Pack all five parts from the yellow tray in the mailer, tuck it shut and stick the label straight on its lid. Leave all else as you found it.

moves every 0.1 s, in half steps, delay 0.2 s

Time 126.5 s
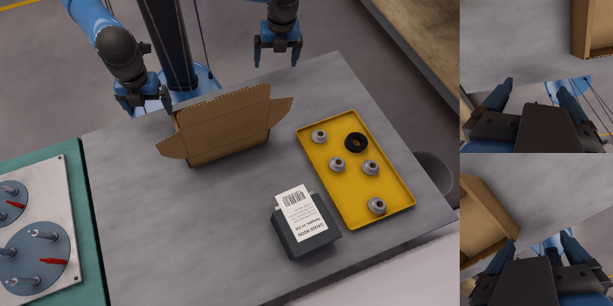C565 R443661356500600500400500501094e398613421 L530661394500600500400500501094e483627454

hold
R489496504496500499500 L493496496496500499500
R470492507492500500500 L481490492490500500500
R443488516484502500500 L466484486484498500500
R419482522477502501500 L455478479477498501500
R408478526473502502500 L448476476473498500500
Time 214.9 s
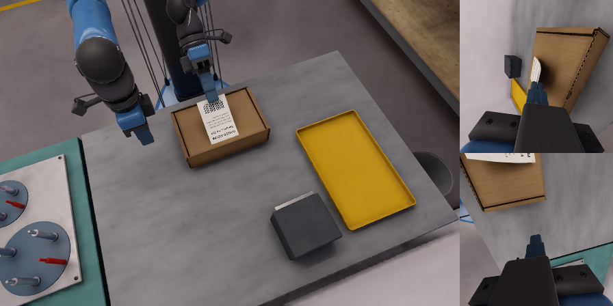C565 R448649327506598484535483408000e412606408 L486653356529557423480582554000e506608471

L496522509
L498518508
L499512506
hold
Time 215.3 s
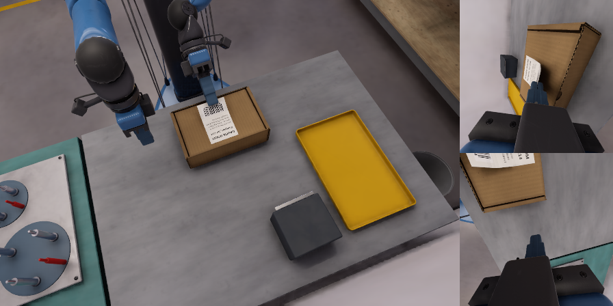C565 R448649327506598484535483408000e412606408 L486659358529557423480582554000e507608472

hold
hold
L500498502500500500514
L500500500500500500510
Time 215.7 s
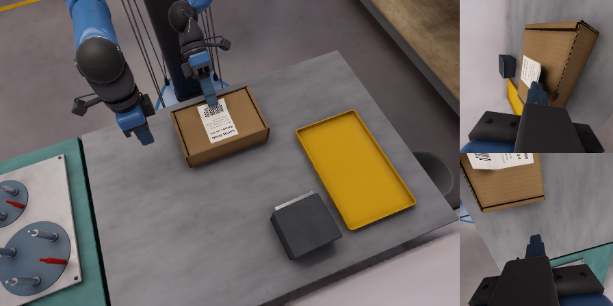C565 R448649327506598484535483408000e412606408 L485660359529557423480582554000e507608472

hold
L500498502
hold
hold
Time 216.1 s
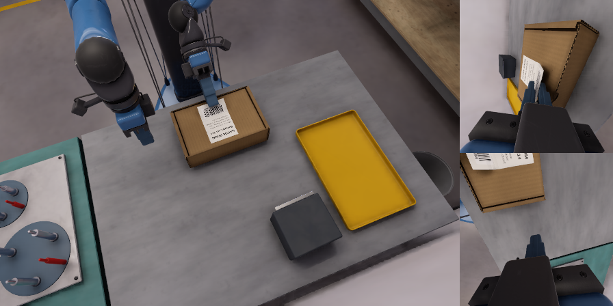C565 R448649327506598484535483408000e412606408 L485661359529557423480582554014e507608472

R510500502 L498500508
R527502508502500500500 L493498523
R550504514503500503500 L494492544500502500500
R575506521505500503500 L507486559500504500500
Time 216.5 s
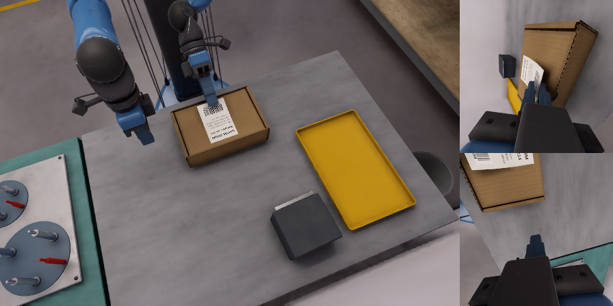C565 R449649327506598484535483408000e412605408 L485660359529557423480582554010e507608472

R590508527508500502500 L526480566500508500500
R592510529508500502500 L546474566500512500500
R592510529508500502500 L558472567500514500500
R594510530510500502500 L563472566500514500500
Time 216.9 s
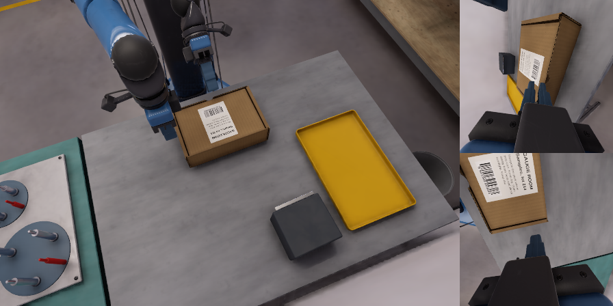C565 R464651331504599488535487407000e418604405 L487657371526557422482582554010e514607482

R590514527508500502500 L561470563500514500500
R583522523506500501500 L558468561500514500500
R560532516506500501500 L548472550498512500500
R529540507 L535480535498508500500
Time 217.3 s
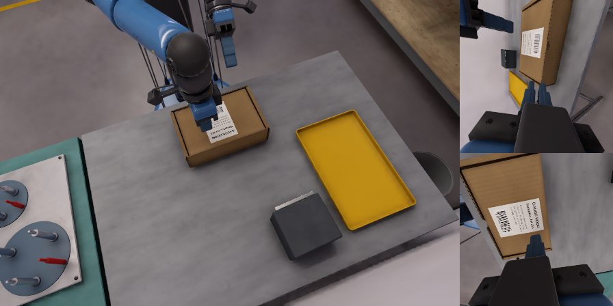C565 R485654338502600494535494407000e429599400 L500651386517558420488581557010e520599505

R508540502 L518488519
R500530498 L507496506
R499520496
R499512498
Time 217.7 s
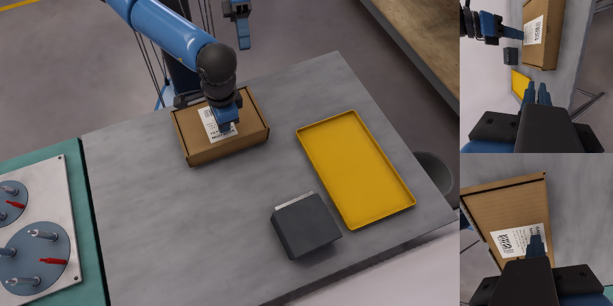C565 R493662340501600497535497406000e435596398 L508646395512558419491582557010e510592519

R499508498
R500508500
R500500500 L500500500
R500486502
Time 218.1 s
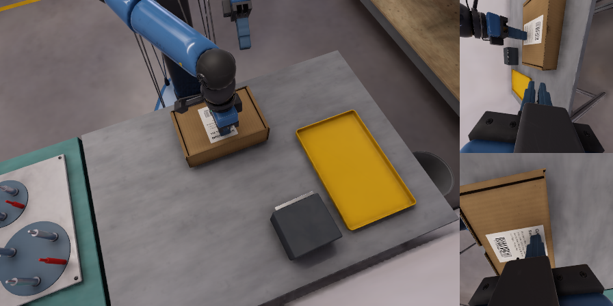C565 R493664340501600497535496406000e435596397 L508646395512557419491582557010e509592519

R492480517
R481490549
R479506557
R488518534
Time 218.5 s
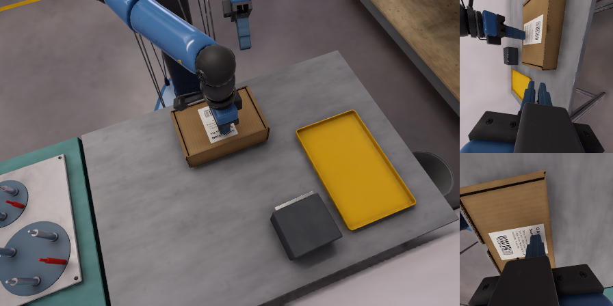C565 R492662341501600497535496406000e434597399 L508647394512558419491582557010e509592519

R496520509
R500514498
R501510496
hold
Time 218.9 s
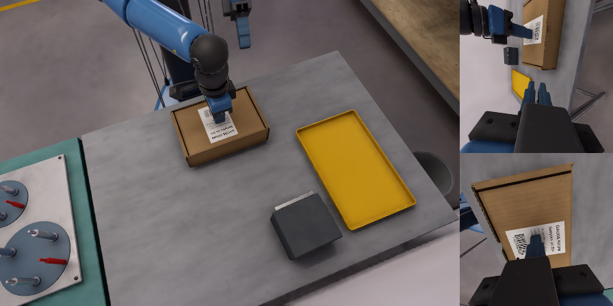C565 R489664349501600496535496406000e430601405 L508646395512557419491582557010e509592519

R500502498
R500488500
R494480517
R482486549
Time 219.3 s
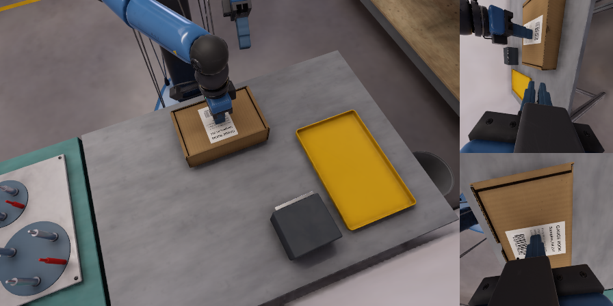C565 R490664349501600497535496406000e430601404 L508646395512557419491582557010e509592519

R481502555
R488518532
R496522509
R500516500
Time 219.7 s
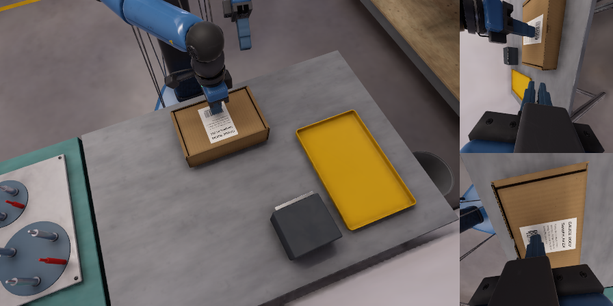C565 R487662357501600496535496406000e425604410 L508646394512558419491582557010e510592519

R501510496
hold
R500510498
hold
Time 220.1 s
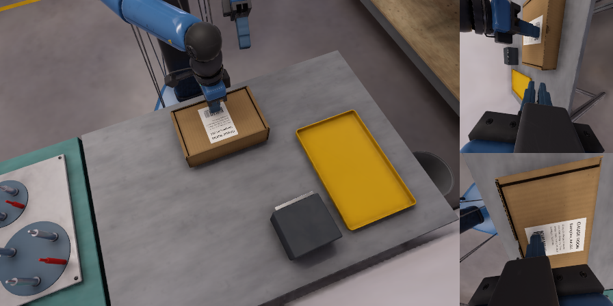C565 R486665358501600497535496406000e424604411 L508646395512557419491582557010e509592519

hold
hold
hold
L503502497
L503502495
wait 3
